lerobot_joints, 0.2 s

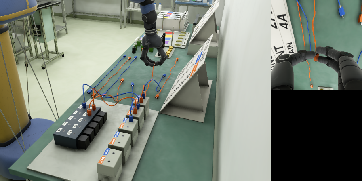R joints 91 11 -116 66 -60 6 -21, 966 -10 86, 14 5 -99, -97 20 -13, 3, tips 0 -15 158, 15 7 161, -15 13 160. Torso joints 849. Camera 1176 -1233 622, -22 84 -49, 97 26 2
{"j1.pos": 91.4, "j2.pos": 11.1, "j3.pos": -116.1, "j4.pos": 66.0, "j5.pos": -59.8, "j6.pos": 5.5, "j7.pos": -20.8, "grip.pos": 2, "thumb_x.pos": 0.0, "thumb_y.pos": -15.3, "thumb_z.pos": 158.5, "index_x.pos": 15.2, "index_y.pos": 6.6, "index_z.pos": 160.9, "middle_x.pos": -15.2, "middle_y.pos": 13.2, "middle_z.pos": 160.0, "t1.pos": 848.9}

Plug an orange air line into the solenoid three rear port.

{"j1.pos": 93.5, "j2.pos": 18.4, "j3.pos": -114.2, "j4.pos": 77.7, "j5.pos": -56.1, "j6.pos": -2.8, "j7.pos": -9.1, "grip.pos": 0, "thumb_x.pos": 0.0, "thumb_y.pos": -1.8, "thumb_z.pos": 150.5, "index_x.pos": 15.2, "index_y.pos": -5.9, "index_z.pos": 152.9, "middle_x.pos": -15.2, "middle_y.pos": 1.7, "middle_z.pos": 154.0, "t1.pos": 854.0}
